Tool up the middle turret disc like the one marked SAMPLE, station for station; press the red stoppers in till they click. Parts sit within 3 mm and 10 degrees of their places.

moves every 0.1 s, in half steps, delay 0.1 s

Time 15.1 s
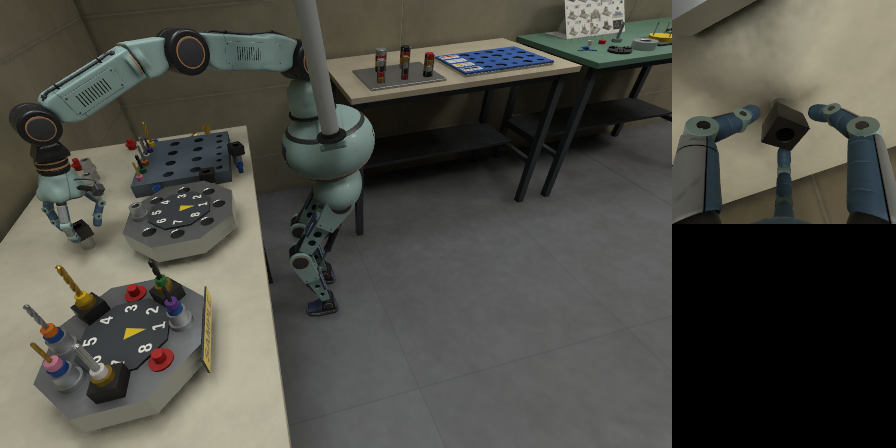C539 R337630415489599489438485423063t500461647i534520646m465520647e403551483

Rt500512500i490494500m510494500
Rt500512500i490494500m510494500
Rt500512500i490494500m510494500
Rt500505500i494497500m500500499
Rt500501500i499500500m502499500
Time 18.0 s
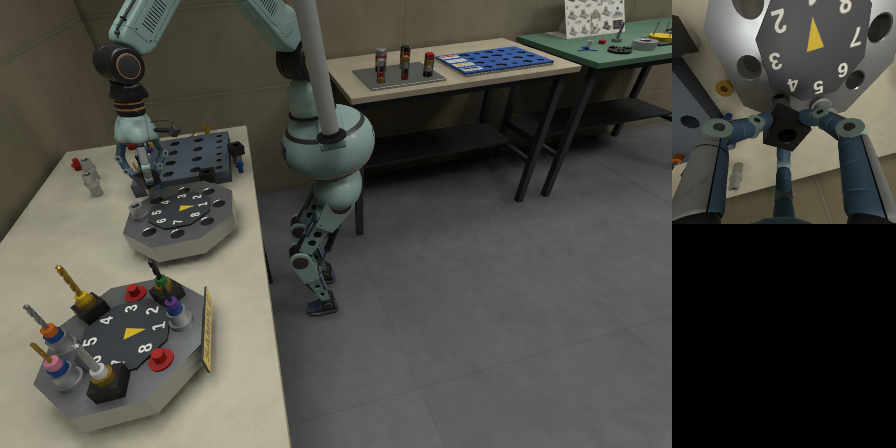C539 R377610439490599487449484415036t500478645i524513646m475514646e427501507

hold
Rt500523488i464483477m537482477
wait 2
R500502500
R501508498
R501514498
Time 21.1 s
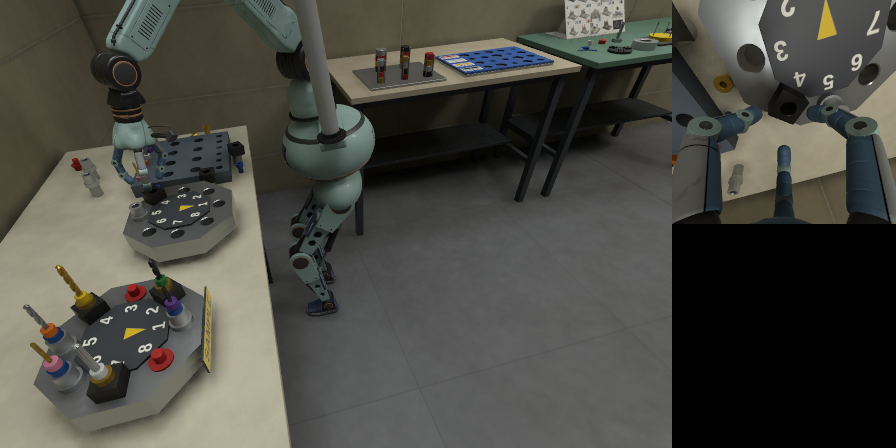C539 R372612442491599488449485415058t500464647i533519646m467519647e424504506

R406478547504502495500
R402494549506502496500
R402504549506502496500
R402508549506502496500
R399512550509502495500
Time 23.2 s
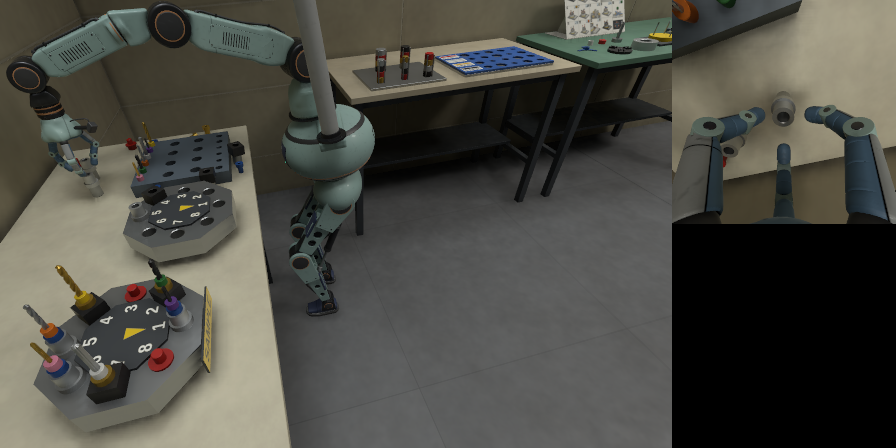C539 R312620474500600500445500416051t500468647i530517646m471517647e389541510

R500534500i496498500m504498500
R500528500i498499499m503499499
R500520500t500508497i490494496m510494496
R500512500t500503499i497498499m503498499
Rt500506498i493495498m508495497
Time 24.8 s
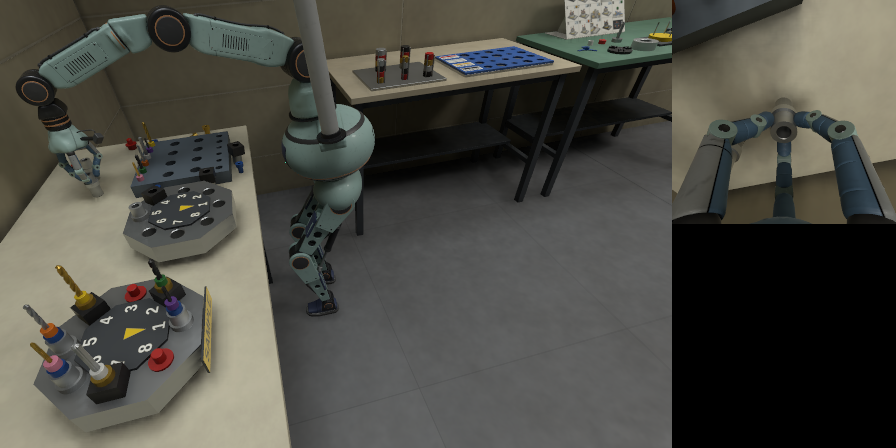C539 R312628474500600500445500416026t500479647i518511648m482511647e388543510

Rt500528483i466480473m534480474
Rm532481475
R500498500i468482475
Rt500526485
hold
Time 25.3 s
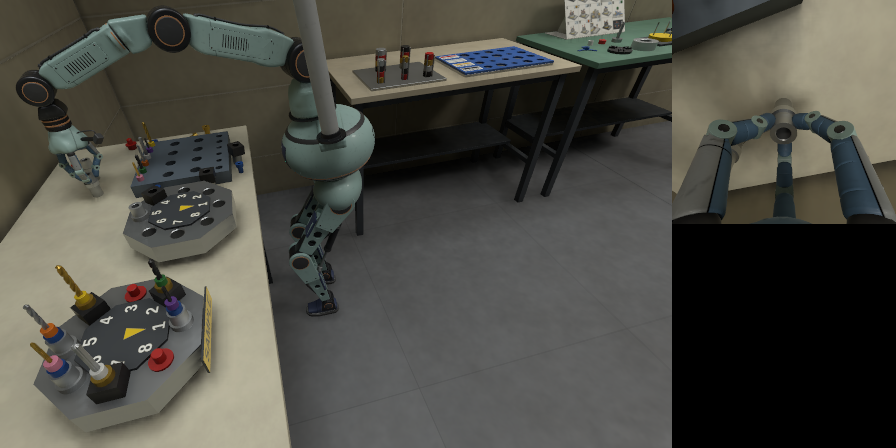C539 R312628474500600500445500416022t500481646i516510646m484510646e388543510

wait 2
R501494498
R504474495
R514452489
R535442472
R555440453i469481476m531479475
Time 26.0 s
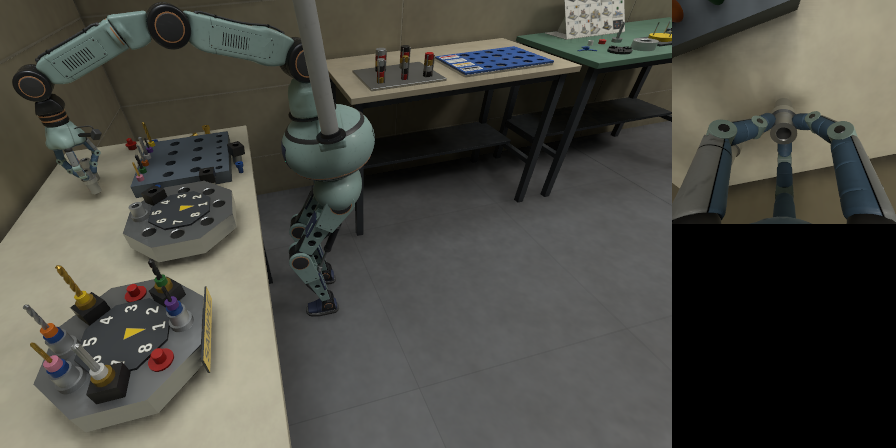C539 R313623472500600500445499416022t500481646i516510646m484511646e390540510

R565446442
R569456437501500498500
R572464436
R572468434
R572470434
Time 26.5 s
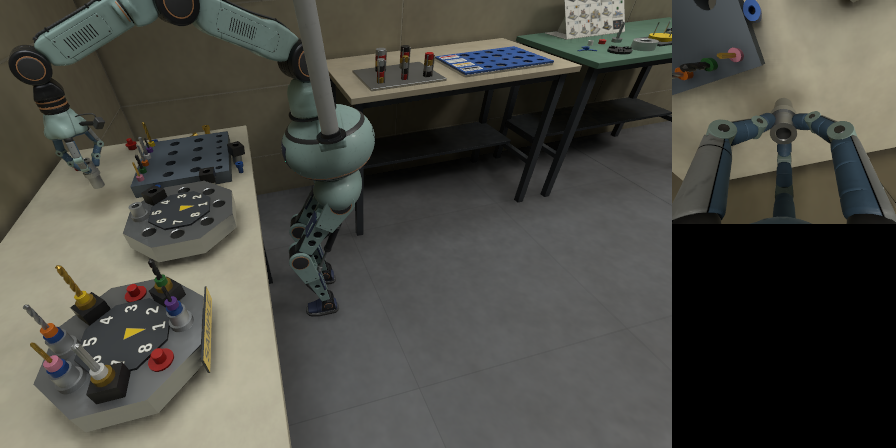C539 R330610457500600500446500416022t500481646i516510646m483510646e400527504

R575472433
R574474435
R572474434
R573474433
R573476433
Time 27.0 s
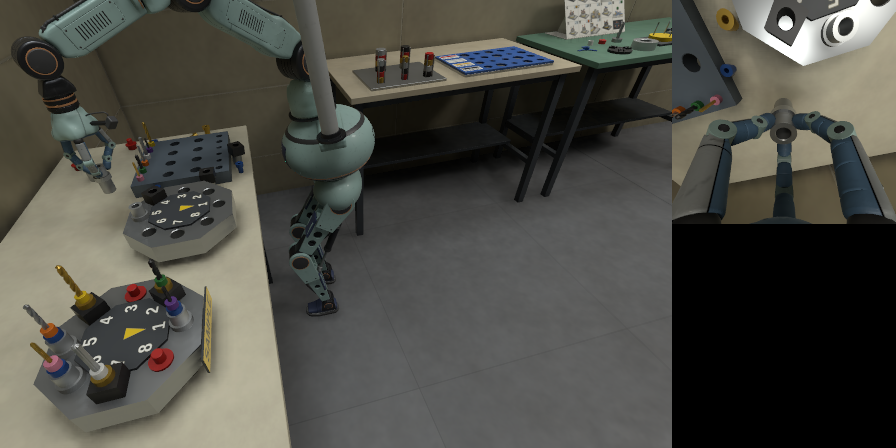C539 R350604439500600500445500416022t500481646i516510646m483510646e411520498

R575478433
R575480433
R575486433
R573496433
R571512434
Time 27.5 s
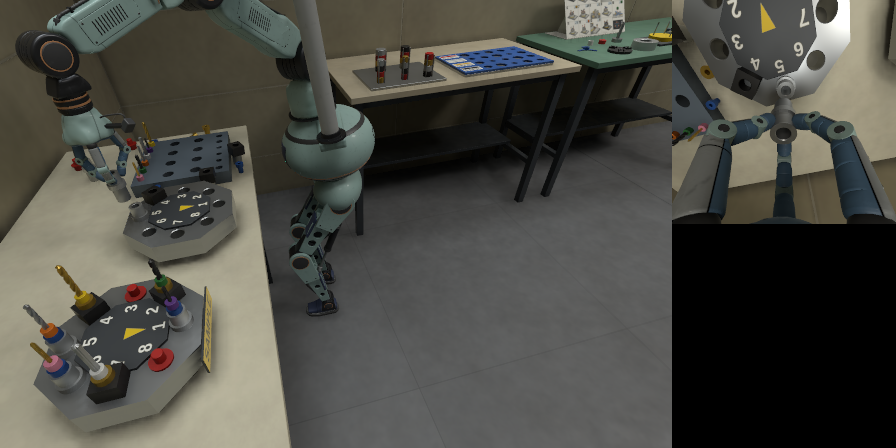C539 R370599420500600500445500416022t500481646i516510646m483510646e420519490

R565528442
R542538462
R522540481
R507528494
R501514498
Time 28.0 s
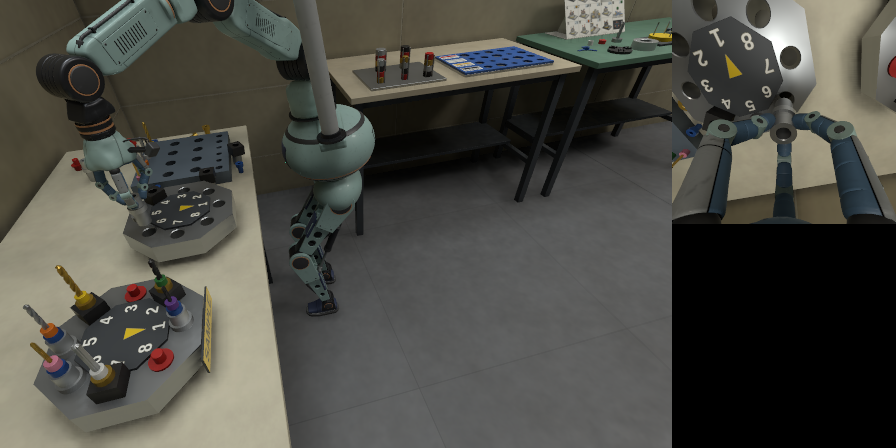C539 R384607407500600500445500416022t500481646i516510646m483510646e425524482

R499504502
hold
hold
R500498500i470481476m531478474
hold
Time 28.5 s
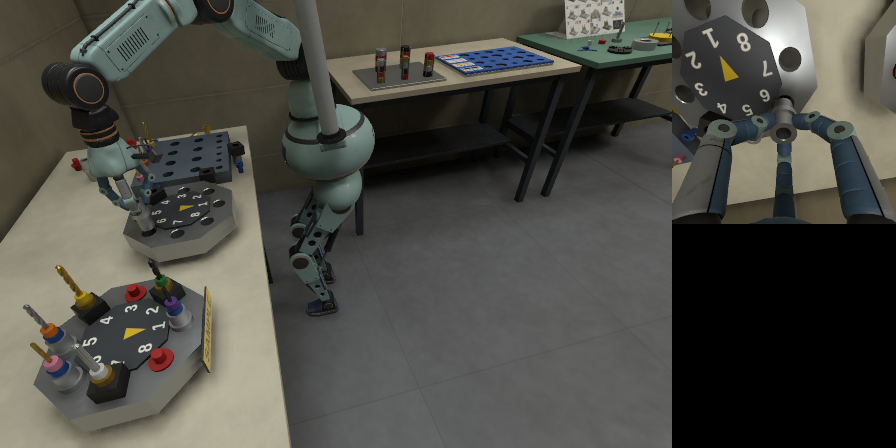C539 R384609407500600500446500416022t500481646i516510646m483510646e425524481

R499504497499500502500
R499510497
R499516497
R500518500
R500524500
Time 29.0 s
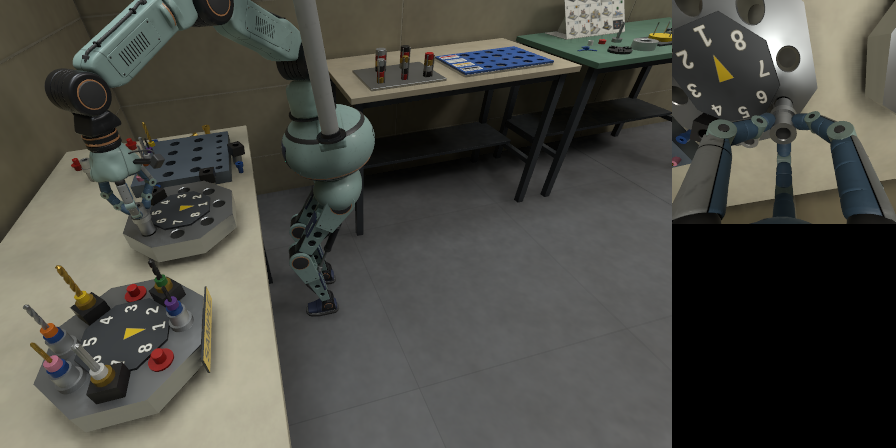C539 R384612407499600500446499416022t500480646i515509646m483510646e425525481

R500532500
R500534500
R500530500
R502518501
R502506501
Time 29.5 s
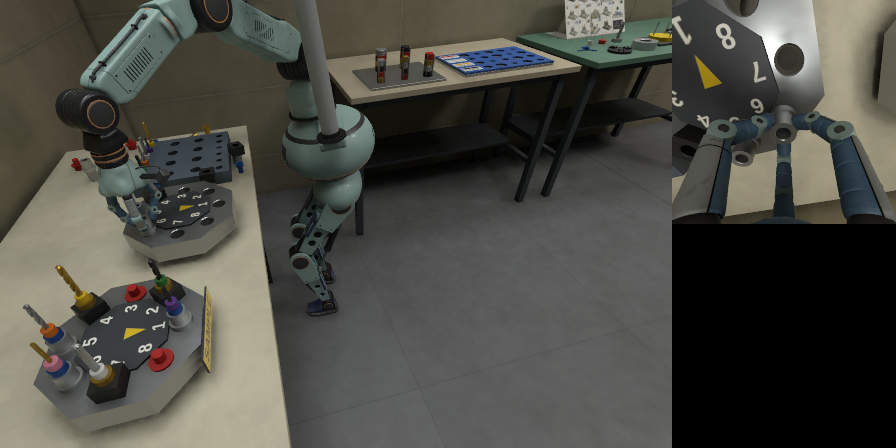C539 R384621407499600500445499416022t500480646i515509646m483510646e424528479

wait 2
R500500500t500514494i484490491m518488490
Rt500500501i499500500m501500500
Rt500498500i502501500m498501500
Rt500496500i503502500m497502500
Rt500490499i510505499m491505499
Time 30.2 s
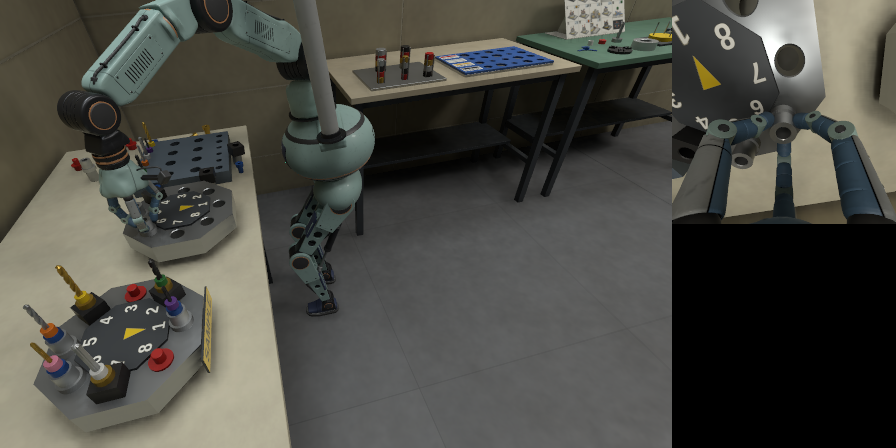C539 R384621407499600500446499416026t500479647i517511647m482511647e424528479

Rt500479499i519510499m482510499
Rt500485500i515508500m485508500
Rm491505501
Ri503502501
hold
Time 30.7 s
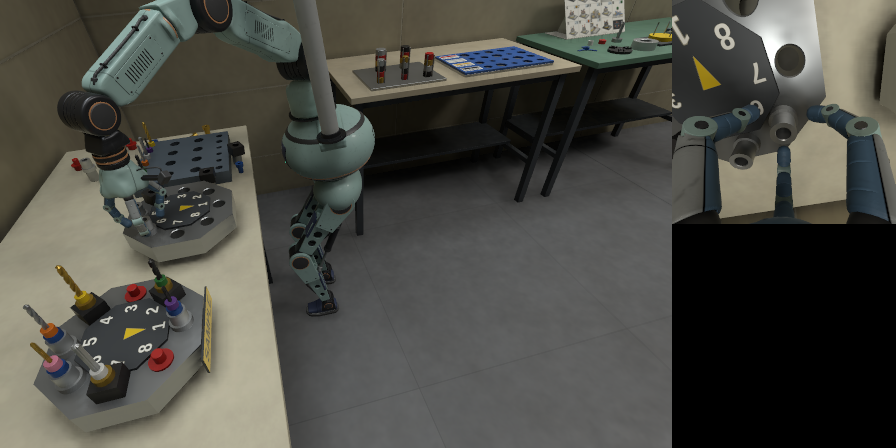C539 R384621407499600500446499416062t500460646i533519646m466520646e423528479

R501488503
R501464507
R507452528
R517454563502504501500
R524466591503506499500
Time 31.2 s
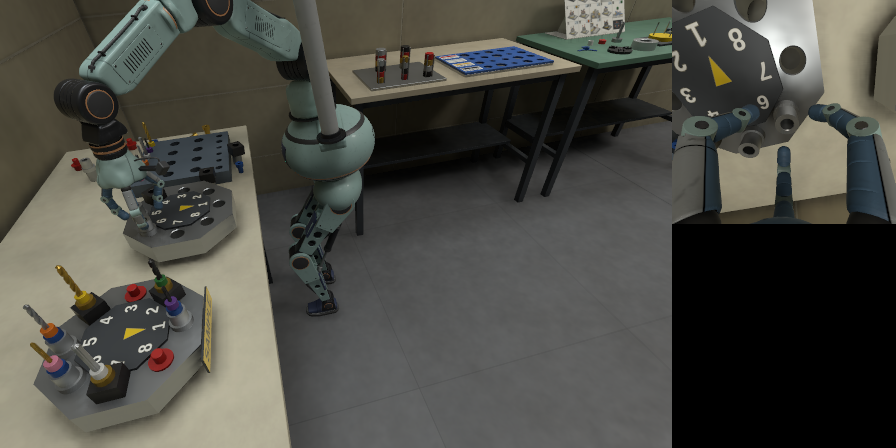C539 R384615409499600499446499416063t500460646i534520647m465520647e425523482

R526480600503508497500
R527492603503510497500
R527500603506510496500
R527502603506510496500
R527504603506512496500
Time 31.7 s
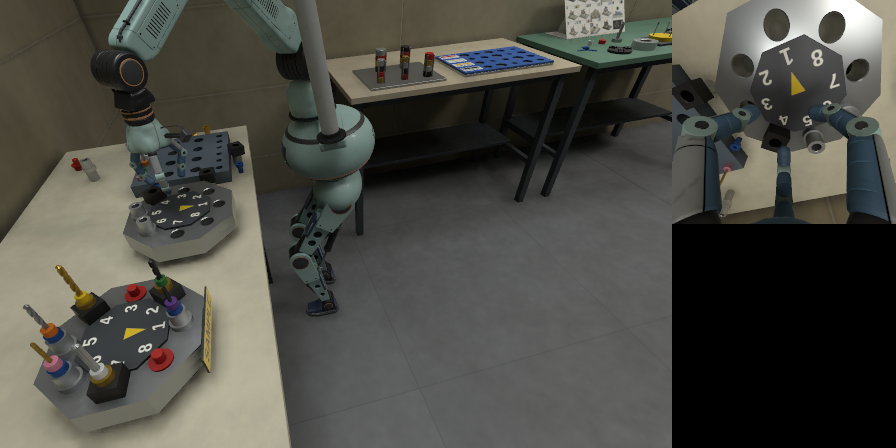C539 R392610436500600502439501420063t500460646i534520647m465520647e430504500

R527506603506512496500
R527506603506512496500
R527506603506512496500
R527506603505512498500
R527506603505512498500
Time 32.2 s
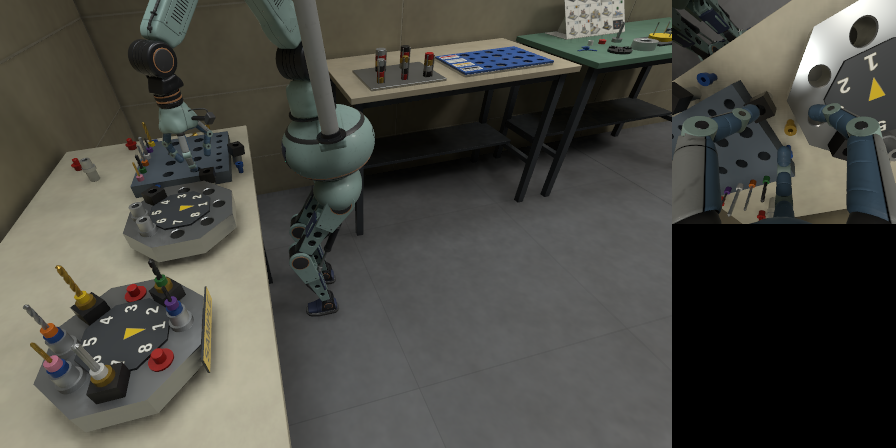C539 R399611463503600505431506428063t500460646i534520647m465520647e435493516

R527508603506512496500
R526508600506510496500
R526510600505510498500
R526512600505510498500
R526516600505508498500
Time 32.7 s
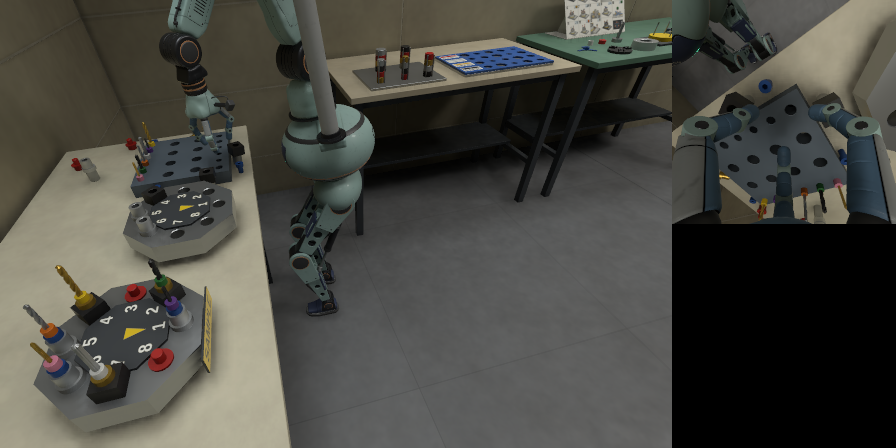C539 R407613491506600508424510436063t500460646i534520647m465520647e442487531

R523520583504506500500
R516526560
R508524535
R502518514
R500510504
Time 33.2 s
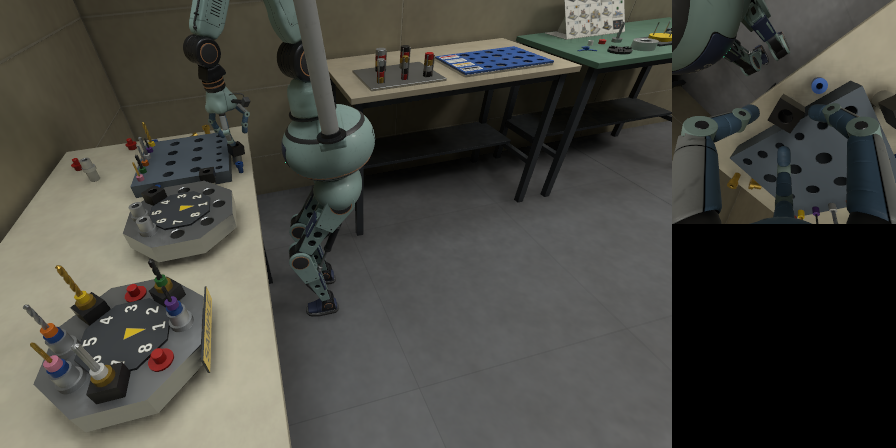C539 R412619511507599510421511439063t500460646i534520647m465520647e445485537

hold
hold
hold
R500512496502498501500
R498524495504498502500
R498532495
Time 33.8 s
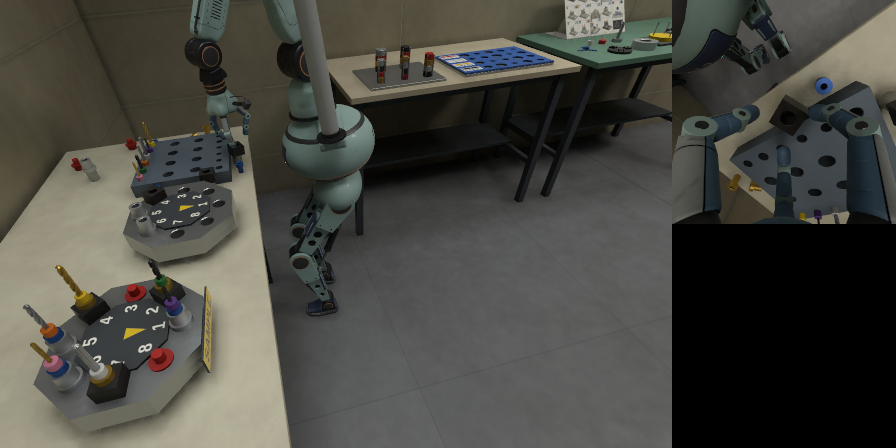C539 R412621511507599511422512439063t500460646i534520647m465520647e443486536

R499532497
R500528500500498500500
R501522503
R500512500500500500500
hold
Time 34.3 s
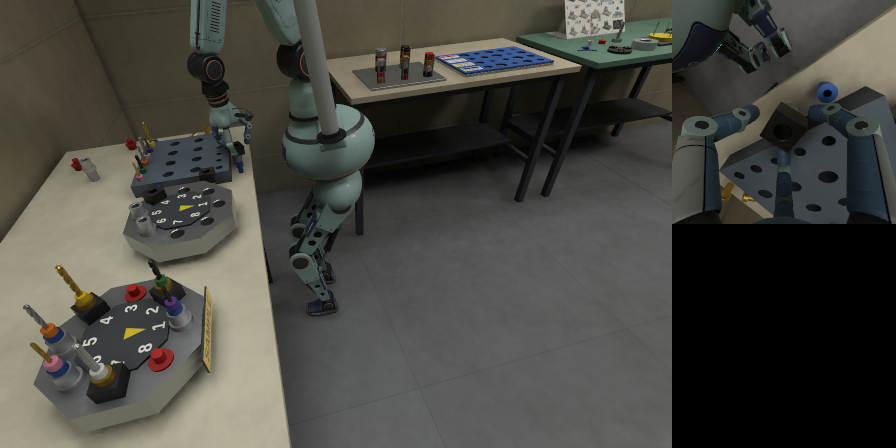C539 R412629511506599512422512438063t500460646i534520647m465520647e436489530

hold
hold
Rt500511501i490494500m511494500
hold
Rt500512500i489494500m511493500
Rt500503499i498499499m502499499
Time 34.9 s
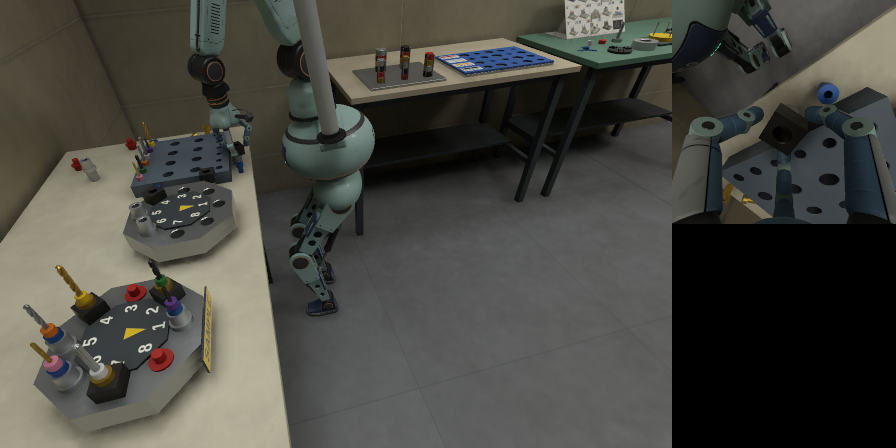C539 R412629511506599512422513439049t500468647i528516647m472516647e436489530

Rt500505497i492495496m510495495
Rt500514493i480489489m522488488
Rt500523488i469482481m533482480
Rt500524488i467483480m533482479
Rt500522489m533483480
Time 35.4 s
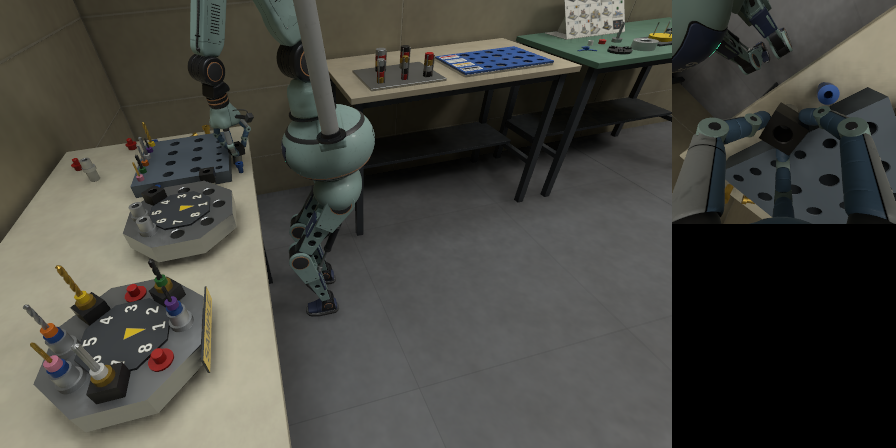C539 R412630511506599512422513439038t500475644i525513645m475513645e436489530

hold
Rt500521490
Ri467484480
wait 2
R500484500
R500462500
R500436496
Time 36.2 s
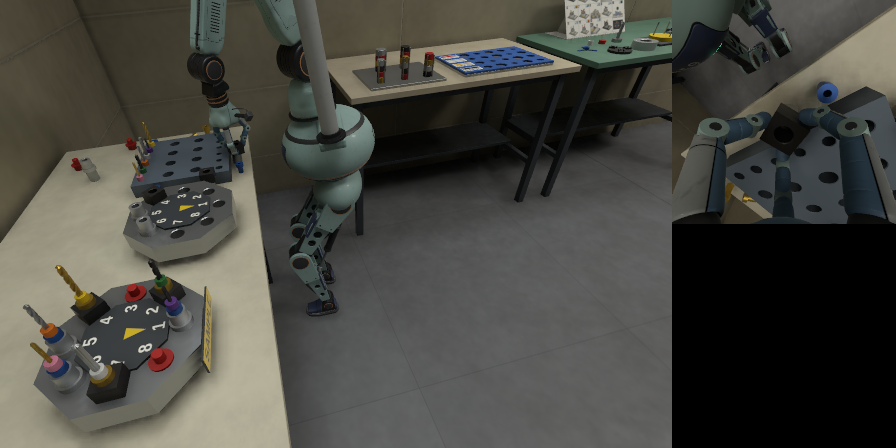C539 R412629511506599512422513439037t500476644i525513645m475512645e437489530

R501412489m533485480
R500406476501498498500
R498412457501496498500
R495430436502492496500
R494454418500488496500
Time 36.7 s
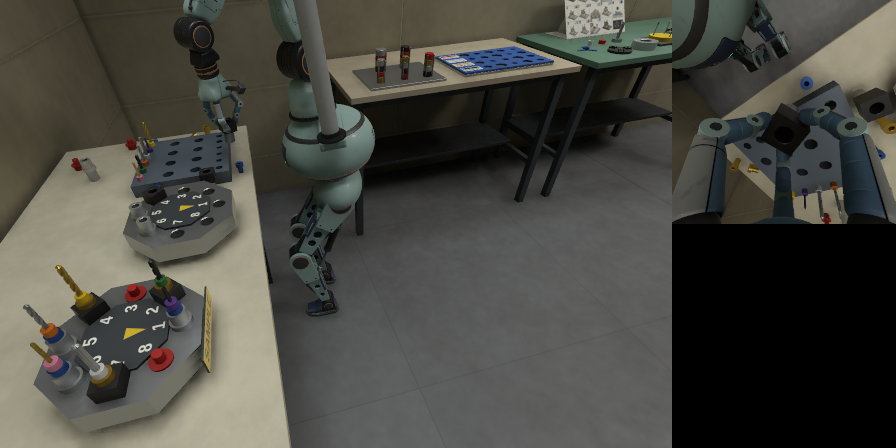C539 R411605504506599513423513437037t500476644i525513645m476513645e451483541

R493478406501484494500
R494494404501482494500
R494504400499482493500
R493506402499482493500i466485479m534485480
R493506402499480493500
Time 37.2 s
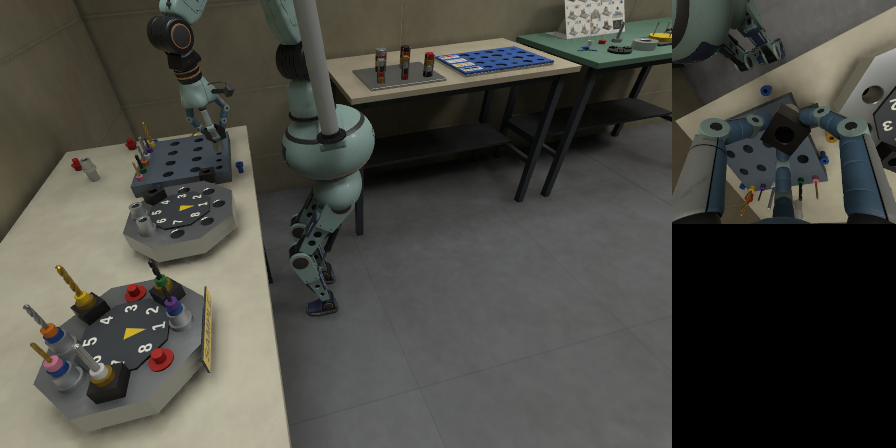C539 R410602478510598515435518426036t500477644i525513645m476513645e444487529

R495506403498482495500
R495510401498484495500
R494516404498486495500
R495522421497490497500
R497526446498494499500
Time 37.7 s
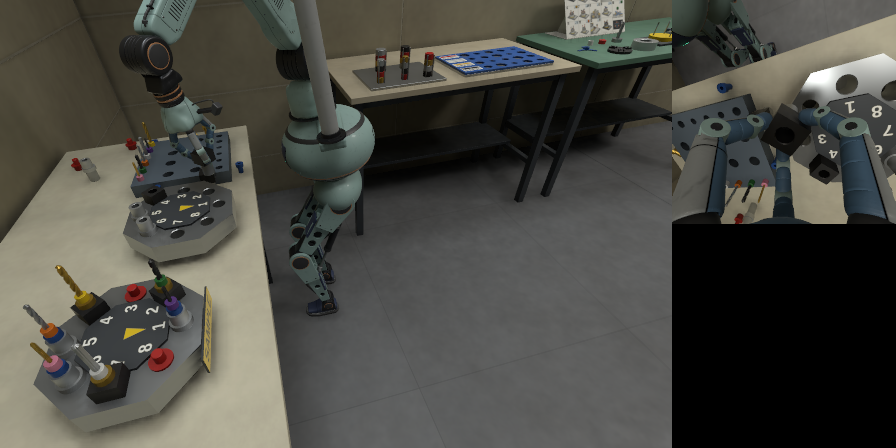C539 R408606452513598517448521417036t500477644i525513645m476513645e435496509

R497524472
R499516488
R499508497
Rt500518491i465485479m535486480
hold
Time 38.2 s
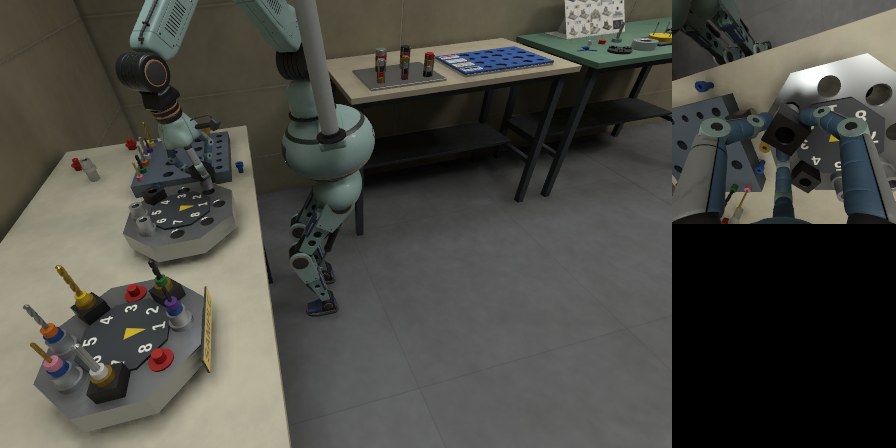C539 R408611446513598516450521416036t500477644i525513645m476513645e433501501

hold
R499504502497500503500
R499512502494502504500
R501516503
R499518502497502501500
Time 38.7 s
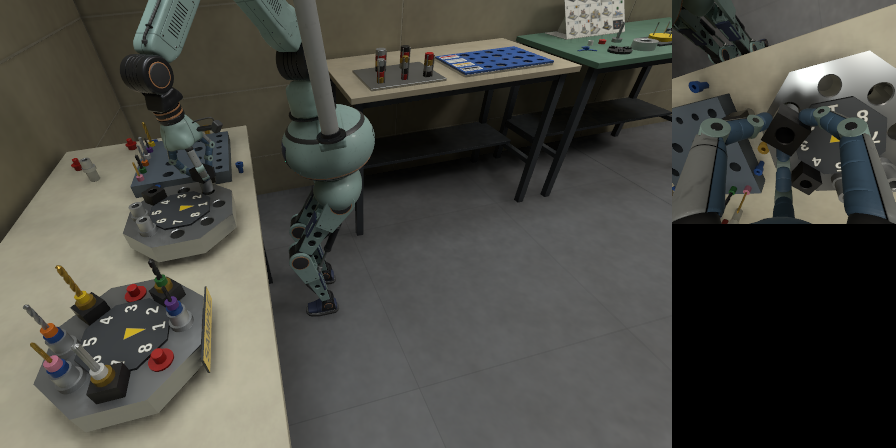C539 R408613447511598514449517416036t500477644i525513645m476513645e433501502

R500524500
R500530500
R500534500t500517492i464486478m535486479
R500532500
R500518500
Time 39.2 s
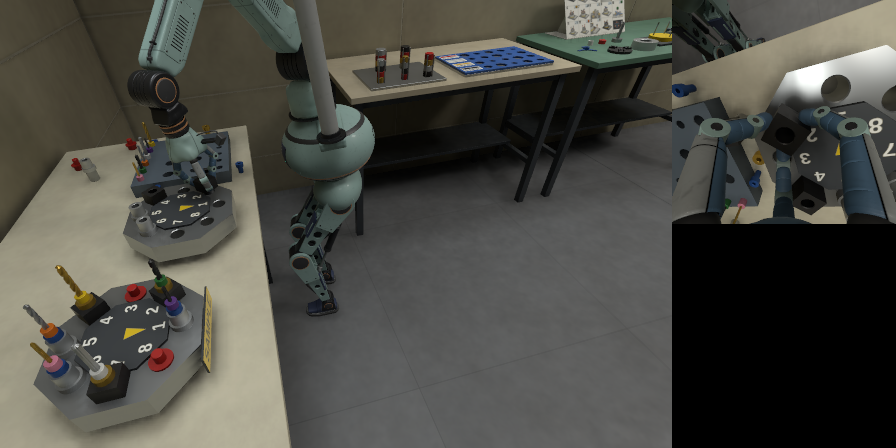C539 R408622447511599513448517416036t500477644i525513645m476513645e431504499

hold
hold
R500502500t500513494i472487485m527488486
R500496500t500504498i489496496m510496496
R499476502t500499500i501501500m499501500
R500454504500498500500t500497500i502502500m498502500
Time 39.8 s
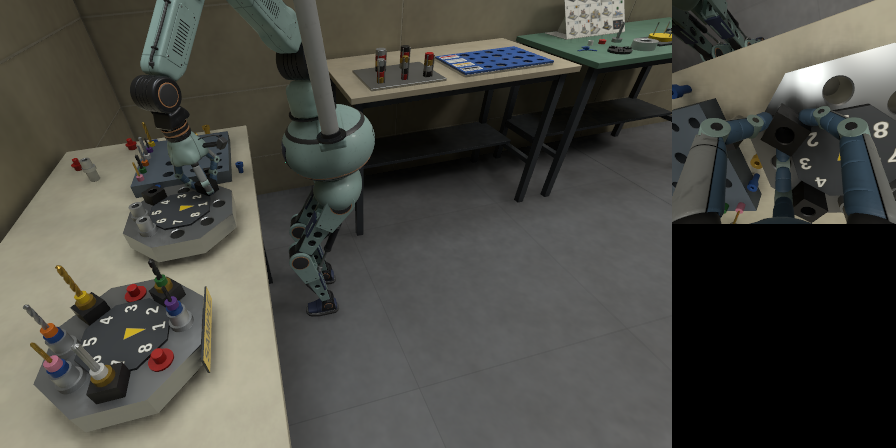C539 R408623447511599513448517416037t500477644i525513645m475513646e431505498

R494434522497490501500t500495500i504502500m497502500
R487432538496478500500t500487501i508506500m492505500
R484456550491462500500t500488502i507505501m493505501
R481488555488448501500t500491502
R481506555488444503500t500495502
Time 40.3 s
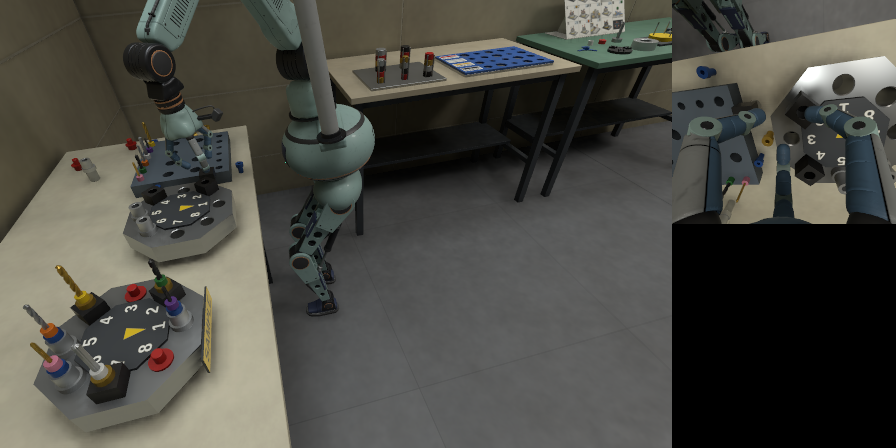C539 R405609454508599510463512408056t500466645i532518646m468517646e435496509

R483514552489444506500
R483524556489442506500
R482530558490446507500
R485534546494464504500
R490538531497482503500
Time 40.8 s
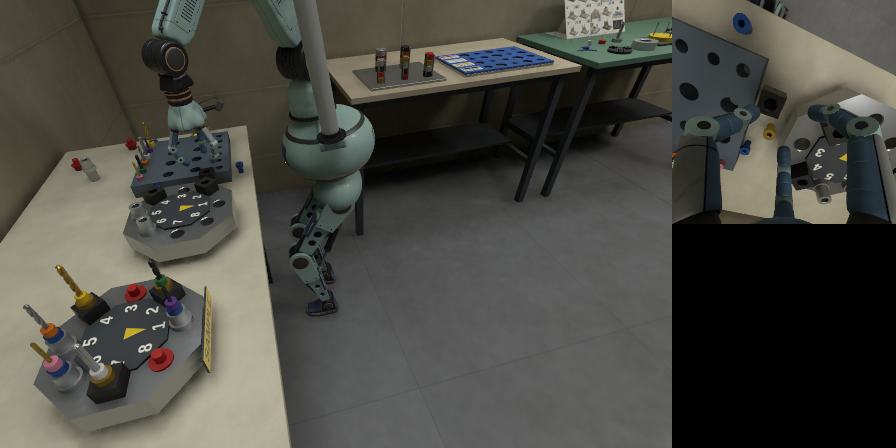C539 R401613467502600502510502400062t500461647i534520646m466519647e436491520

R493530515499494502500
R498516504
R500506500
hold
hold
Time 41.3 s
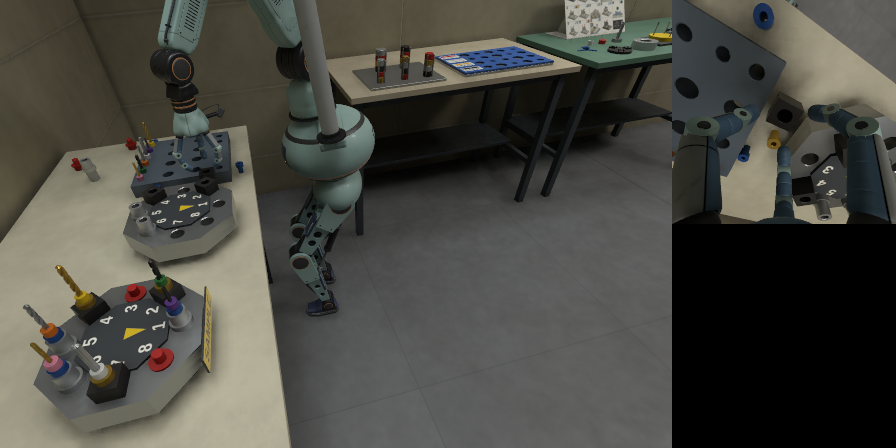C539 R399620473500600500522500402062t500461647i534520646m466519647e434492520

R501512503500498500500
R501524503
R499532502
R500532500
R500528500
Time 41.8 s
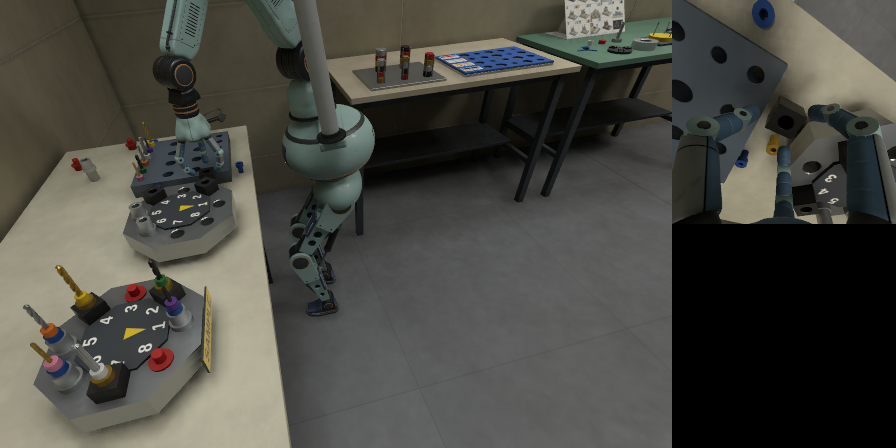C539 R399624473500600500523500403062t500461647i534520646m466519647e432494517

R500522500
hold
hold
R500500500
hold
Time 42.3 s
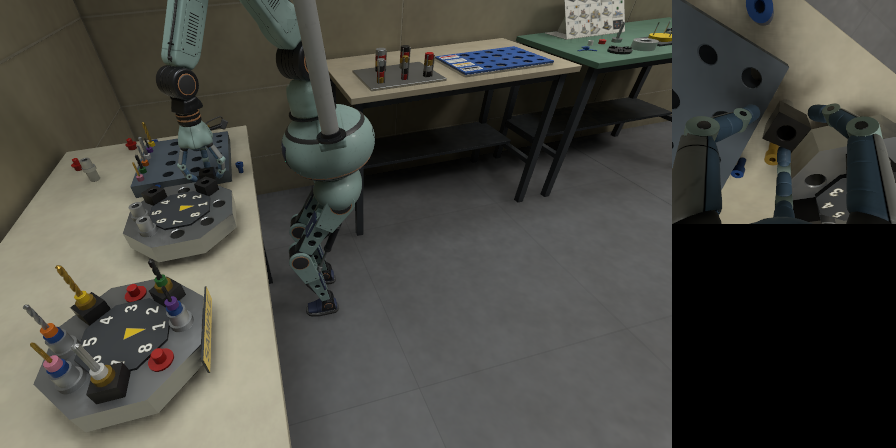C539 R399629473500600500523500403062t500461647i534520646m466519647e430496515

Rt500507500i495497500m505497500
Rt500513500i490494500m510494500
Rt500513500i490494500m510494500
Rt500513500i490494500m511494500
Rt500506500i501500500m501500500
Rt500501499i498499499m503499499
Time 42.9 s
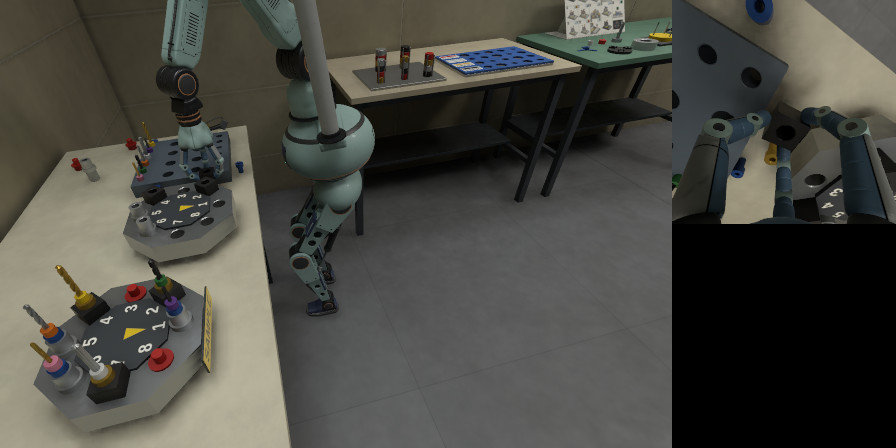C539 R399629473500600500523500403040t500475647i527515647m474514648e430496515

Rt500511495i484491493m516491493
Rt500521489i470484484m529484484
Rt500524488i467482482m532482481
Rt500524488i468483482m532483481
Rt500523488i468484481m532483480
Ri467483481m533483480
Rt500524487i467483480m534483479
Ri466483480
R500494500i465483479m535483478
